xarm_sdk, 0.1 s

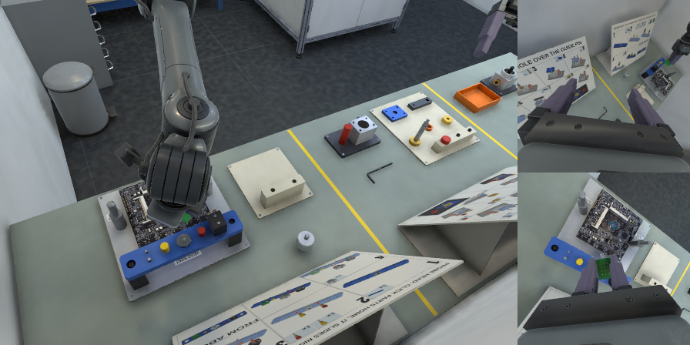R 285 -479 1027, -39 6 -92, -48 84 26, 25. L 495 107 1239, 32 -68 -66, -84 -53 14, 94. Base. Camera 618 -595 1563, -45 43 -79, 62 78 7
right.set_servo_cartesian([285.0, -479.1, 1026.5, 164.3, -17.5, -145.2])
right.set_gripper_position(224)
left.set_servo_cartesian([494.9, 107.2, 1238.9, 167.6, -47.5, -48.4])
left.set_gripper_position(850)
base.move(0.0, 0.0, 0.0)

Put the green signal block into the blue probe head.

right.set_servo_cartesian([289.8, -511.1, 1025.4, 168.9, -21.7, -160.2])
right.set_gripper_position(2)
